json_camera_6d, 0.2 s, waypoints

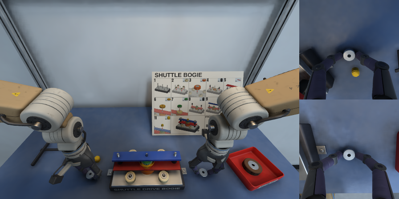R 196 261 469, 0 81 59, 100 2 -3, 30, tips 0 -24 146, 0 22 146. L -214 266 463, 0 81 59, -94 -20 27, 29, tips 0 23 146, 0 -23 147. Base. Camera 506, 0 -81 -59
{"right": {"position": [0.196, 0.261, 0.469], "rotation": [0.037, -0.585, 0.810, 0.999, 0.022, -0.030], "gripper": 0.030, "thumb": [0.000, -0.024, 0.146], "index": [0.000, 0.022, 0.146]}, "left": {"position": [-0.214, 0.266, 0.463], "rotation": [-0.337, 0.554, -0.761, -0.942, -0.198, 0.272], "gripper": 0.029, "thumb": [0.000, 0.023, 0.146], "index": [0.000, -0.023, 0.147]}, "base": [0.000, 0.000, 0.000]}

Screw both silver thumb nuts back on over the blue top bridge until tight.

{"right": {"position": [0.196, 0.264, 0.471], "rotation": [0.037, -0.587, 0.809, 0.999, 0.022, -0.030], "gripper": 0.011, "thumb": [0.000, -0.020, 0.146], "index": [0.000, 0.017, 0.146]}, "left": {"position": [-0.214, 0.268, 0.466], "rotation": [-0.336, 0.556, -0.760, -0.942, -0.197, 0.272], "gripper": 0.011, "thumb": [0.000, 0.018, 0.146], "index": [0.000, -0.018, 0.147]}, "base": [0.000, 0.000, 0.000]}
